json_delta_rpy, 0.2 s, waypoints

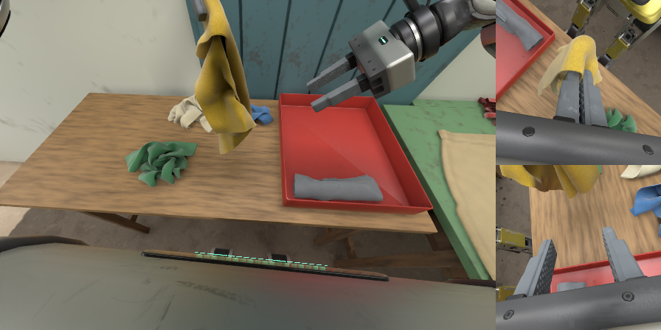R 401 -100 1074, -2 74 -67, 100 3 0, 50. L 381 85 1200, -49 -34 -81, -52 85 -4, 2. Base. Head 5 58. Camera 109 6 1269, 53 5 -85, 9 -100 0

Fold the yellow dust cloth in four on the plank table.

{"right": {"position": {"x": -1.8, "y": -2.1, "z": -6.9}}, "left": {"position": {"x": -2.6, "y": 0.9, "z": 0.3}, "rotation": {"roll": 2.0, "pitch": -1.3, "yaw": -7.0}, "grip": 0.00}, "base": {"forward": -0.1, "left": 0.0, "turn_left": 0.0}}
